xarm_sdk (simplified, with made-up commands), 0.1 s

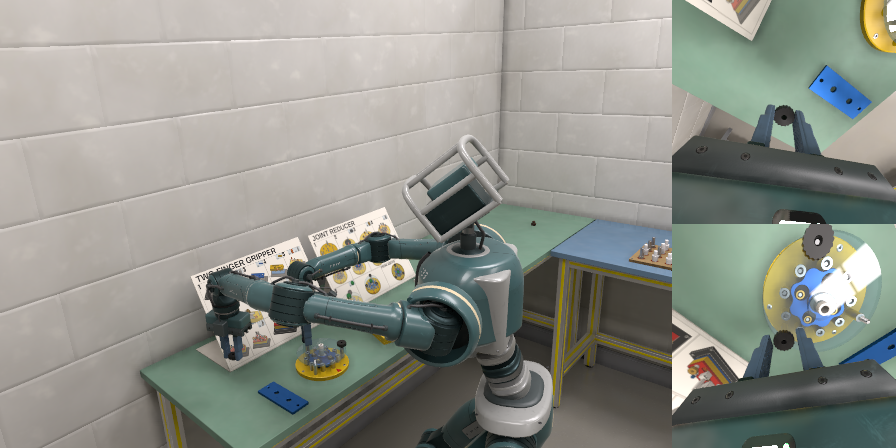R 493 17 68, 0 -1 -100, -64 77 -1, 34. L 593 237 123, 0 0 -100, -100 -3 0, 26. Base. Camera -203 1196 861, 42 -85 -31, -91 -42 -6
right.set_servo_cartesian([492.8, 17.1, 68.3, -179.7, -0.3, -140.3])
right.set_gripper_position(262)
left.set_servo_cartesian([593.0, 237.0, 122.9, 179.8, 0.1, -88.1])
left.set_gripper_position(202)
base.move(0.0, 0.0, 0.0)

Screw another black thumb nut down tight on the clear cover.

right.set_servo_cartesian([492.7, 17.2, 68.5, -179.7, -0.2, -129.5])
left.set_servo_cartesian([593.1, 237.1, 123.1, 179.8, 0.1, -88.1])
left.set_gripper_position(0)
base.move(0.0, -0.1, 0.0)
